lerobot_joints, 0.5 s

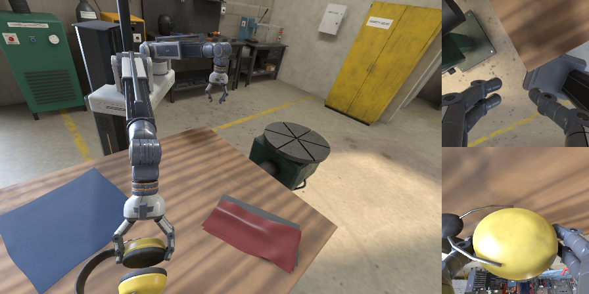R joints 65 90 260 -8 -54 -76, 374 -930 92, 15 -58 -80, 97 24 0, 89, tips 0 -55 146, 12 51 147, -12 51 147. L joints -37 104 121 0 -104 50, 468 -152 169, 0 0 -100, -98 -22 0, 34, tips 0 26 145, 12 -25 147, -12 -26 147. Torso joints 656. Camera 499 -1153 609, 3 80 -60, 99 7 14
{"right_j1.pos": 65.0, "right_j2.pos": 90.3, "right_j3.pos": 259.6, "right_j4.pos": -8.0, "right_j5.pos": -54.1, "right_j6.pos": -76.4, "right_grip.pos": 71, "right_thumb_x.pos": 0.0, "right_thumb_y.pos": -55.0, "right_thumb_z.pos": 145.6, "right_index_x.pos": 11.5, "right_index_y.pos": 51.2, "right_index_z.pos": 146.7, "right_middle_x.pos": -11.5, "right_middle_y.pos": 51.1, "right_middle_z.pos": 146.6, "left_j1.pos": -37.5, "left_j2.pos": 103.7, "left_j3.pos": 121.1, "left_j4.pos": 0.2, "left_j5.pos": -103.7, "left_j6.pos": 50.3, "left_grip.pos": 27, "left_thumb_x.pos": 0.0, "left_thumb_y.pos": 25.6, "left_thumb_z.pos": 145.0, "left_index_x.pos": 11.5, "left_index_y.pos": -24.9, "left_index_z.pos": 146.7, "left_middle_x.pos": -11.5, "left_middle_y.pos": -25.8, "left_middle_z.pos": 147.0, "t1.pos": 656.2}

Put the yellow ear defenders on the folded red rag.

{"right_j1.pos": 58.4, "right_j2.pos": 90.4, "right_j3.pos": 246.1, "right_j4.pos": -12.0, "right_j5.pos": -54.8, "right_j6.pos": -69.8, "right_grip.pos": 59, "right_thumb_x.pos": 0.0, "right_thumb_y.pos": -23.1, "right_thumb_z.pos": 142.7, "right_index_x.pos": 11.5, "right_index_y.pos": 25.3, "right_index_z.pos": 144.8, "right_middle_x.pos": -11.5, "right_middle_y.pos": 26.2, "right_middle_z.pos": 144.7, "left_j1.pos": -37.5, "left_j2.pos": 103.7, "left_j3.pos": 121.1, "left_j4.pos": 0.2, "left_j5.pos": -103.7, "left_j6.pos": 50.3, "left_grip.pos": 27, "left_thumb_x.pos": 0.0, "left_thumb_y.pos": 25.9, "left_thumb_z.pos": 145.1, "left_index_x.pos": 11.5, "left_index_y.pos": -24.7, "left_index_z.pos": 146.2, "left_middle_x.pos": -11.5, "left_middle_y.pos": -25.4, "left_middle_z.pos": 146.9, "t1.pos": 656.2}
